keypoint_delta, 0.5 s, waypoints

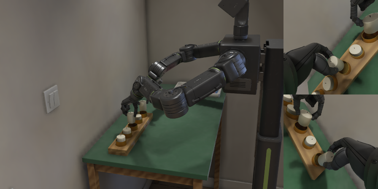R -27 639 1604, 0 100 0, -99 0 -11, 33, tips 13 14 104, 20 58 105, 5 60 105, -9 36 47, -18 35 42. L -86 637 1448, 0 100 0, 84 0 -54, 33, tips 13 -14 104, 20 -60 105, 5 -60 105, -9 -35 48, -18 -35 43. Base. Camera 749, -2 35 94, 100 5 0

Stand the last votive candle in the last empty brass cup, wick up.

R497507492483501499513500501t501516497i499494499m500491497r499501500l500500500 L503509497491500508517501492t500484497i499509498m501507498r500500500l500501501 B500500500
